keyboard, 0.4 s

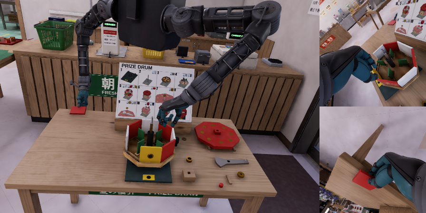R -445 712 1220, 17 0 -99, 0 100 0, 3, tips 15 36 124, 25 54 126, 6 55 125, -10 41 58. L 86 473 748, 0 100 0, 99 0 -15, 16, tips 15 -31 124, 24 -62 125, 6 -62 125, -10 -40 66. Base. Camera 1516, 5 47 88, 99 -10 0

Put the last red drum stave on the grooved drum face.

R> r28 s2 x3
